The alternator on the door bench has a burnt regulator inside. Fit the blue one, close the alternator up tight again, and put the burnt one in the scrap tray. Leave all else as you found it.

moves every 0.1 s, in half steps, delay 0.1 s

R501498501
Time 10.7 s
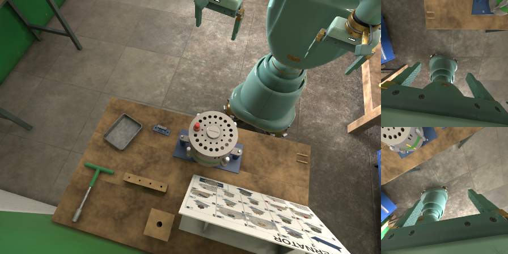C566 R520622387499600499411500545110e505573457 L599628361499600503410498544110e672576342

R501494501 L501494501
R503482503e500490503 L503482503e504474513
R504464507499500501500e501476507 L501468504499500501500e508452523
R507444513494500503500e506460517 L503454506e507440527
R508430517494500503500e513448524 L503446506e506440525
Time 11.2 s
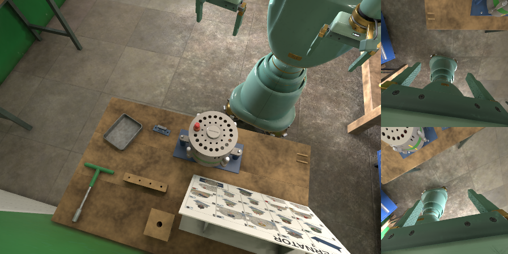C566 R520617388499600499411500545110e505571458 L599623361499600503410498544110e673571345

R508426517494500503500e514444525 L501446501e504444524
R508438514494500503500e511450523 L500454500e501452518
R508440514e510452521 L500456500e503454517
R506440514496500501500e510452518 L500456500e501454516
R506440514496500501500e510450518 L500456500e501454516
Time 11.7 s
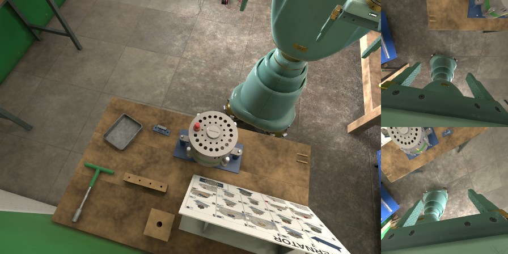C566 R522599392497600494411500545110e508558464 L599610362499600503410498544110e674557350

R508440514497500503500e510450518 L500456500e501454513
R507442513497500503500e510450518 L500456500e501454513
R507442513496500501500e510450518 L501456499e501454513
R507442513496500501500e510452518 L501458499e501456513
R506446511497500503500e507454516 L500462500e500458511
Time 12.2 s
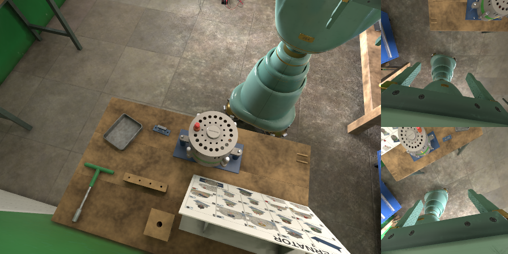C566 R524584395495599490411500545110e511545469 L599598361499600503410498544110e674544354

R506460508497500503500e504458513 L500472500500500500500e499462507
R504478504e501474507 L499484499e497476503
hold
hold
L500498500500500500500
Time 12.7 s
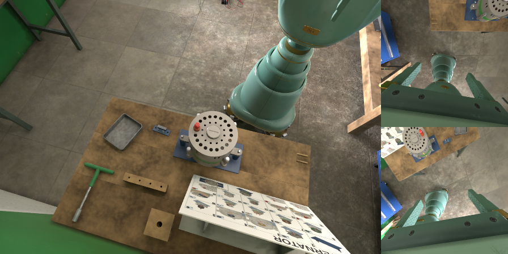C566 R525578396494599489411500545110e512536471 L599594361499600503410498544110e674537355

hold
hold
B501498501
B503494504
B506489509
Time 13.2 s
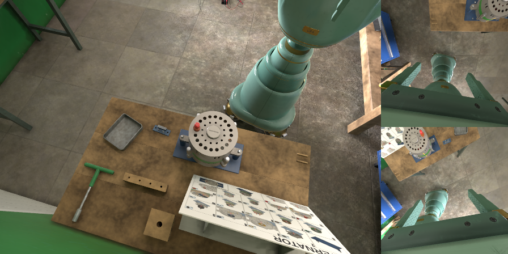C566 R525577396494599488410500545110e511536471 L599594361499600503410498544110e674537355

R496500501 B509483513
B512477518
B515472522
B518467526
B521462529
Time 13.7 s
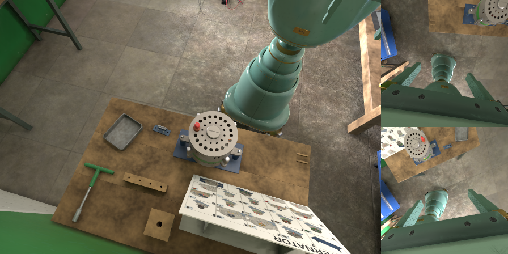C566 R516577389494599488408500539110e500537464 L592594359499600503408498538110e668537357

B523458532
B525454535
B527450538
B529448540
B530446542
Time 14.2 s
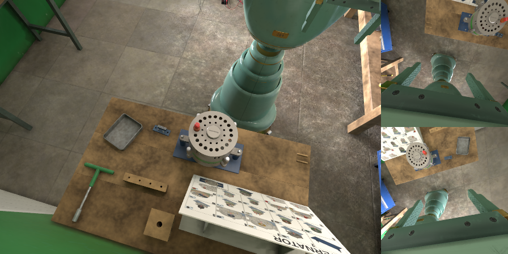C566 R498577373496599488404500527110e474536447 L578594353499600503404498527110e654537361

B532444543
B532443544
B532443544
B531444543
B532444543
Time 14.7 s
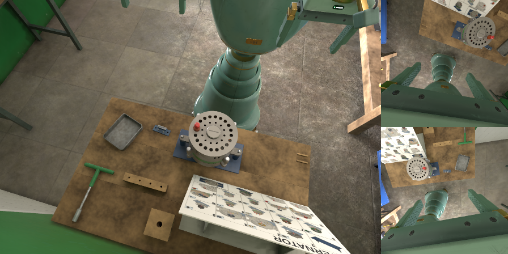C566 R480577350498599487401500512110e445537419 L561594342498600503401498511110e636537362

B530447541
B529448540
B527450538
B525454536
B523458533
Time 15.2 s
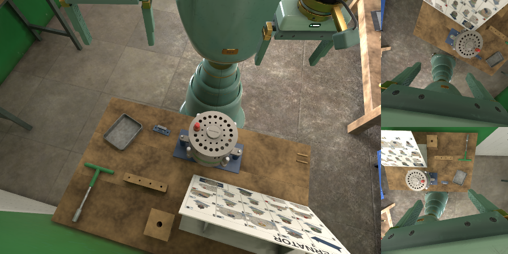C566 R466577327500599487400500497110e421536389 L548594330498600503400498496110e618537361

B521462529
B518467525
B515472521
B512477517
B509483513
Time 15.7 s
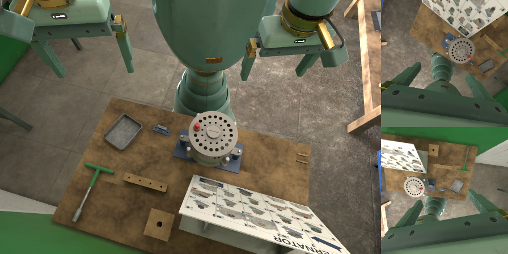C566 R459577310501599487401500488110e408536367 L540594322498600502401498487110e607537359

B506489509
B503494504
hold
hold
hold
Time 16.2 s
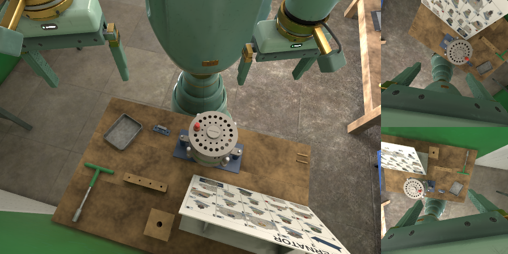C566 R457577306502599487401500486110e404536360 L538594320498600502401498485110e603537358

hold
hold
E500513
E501536
E502556
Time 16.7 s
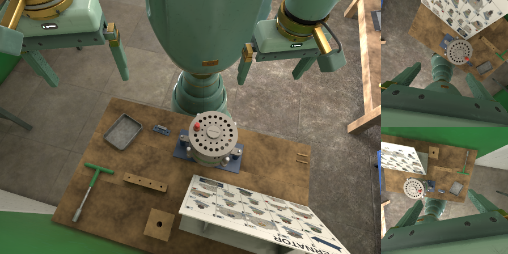C566 R457577306502599487401500486110e404536360 L538594320498600502401498485110e603537358

E502559
E502542
hold
hold
hold
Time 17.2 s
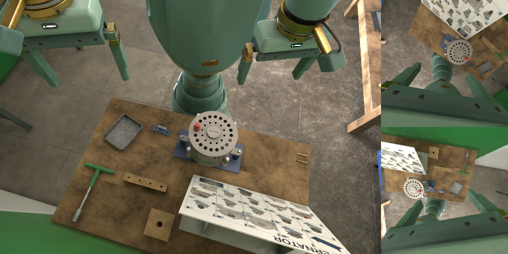C566 R457577306502599487401500486110e404536360 L538594320498600502401498485110e603537358

hold
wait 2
R491520497500502500460e488518492
R483546493502504500460e477540484
R473574484502506500460e468560477
R464590480502508500460e466564481
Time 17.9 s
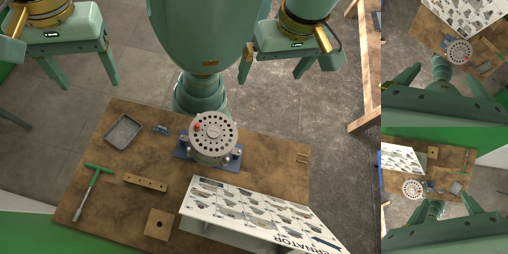C566 R456582306501599488401500487070e402540359 L539594320497600502401498485110e603537358

R460598480502510500500
R460598480502510500500
R462594480502508500500
R462592480504508499500
R462594478504510499500
